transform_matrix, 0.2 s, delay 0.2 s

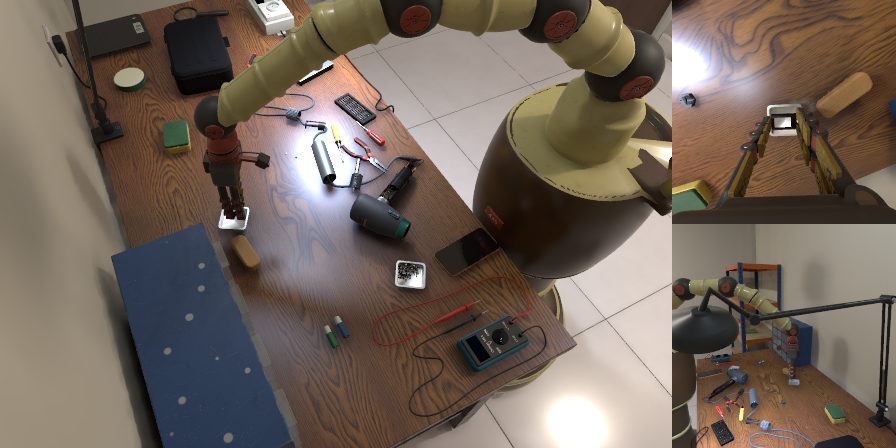R 736 -297 69, 1 -1 -100, 50 87 0, 40. Camera 847 437 1020, -26 -50 -82, -90 44 1
matrix: -0.868 0.496 0.008 0.736 0.496 0.868 -0.005 -0.297 -0.009 -0.001 -1.000 0.069; gripper: 0.040

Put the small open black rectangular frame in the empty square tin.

matrix: -0.864 0.504 0.007 0.737 0.504 0.864 -0.004 -0.297 -0.008 0.000 -1.000 0.048; gripper: 0.030
